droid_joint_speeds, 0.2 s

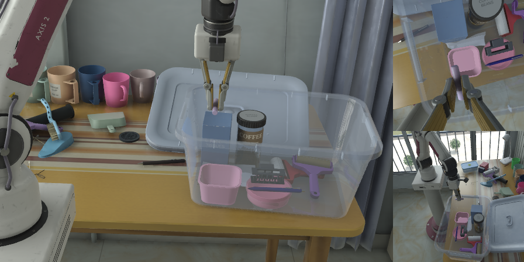R joints 52 23 98 4 54 130, 356 -399 262, 10 -3 -99, -7 -100 2, 11. Camera -799 -334 779, 89 -2 -46, 0 -100 4

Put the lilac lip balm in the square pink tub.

[0.11, 0.05, -0.08, 0.01, -0.01, 0.00, 1.00]
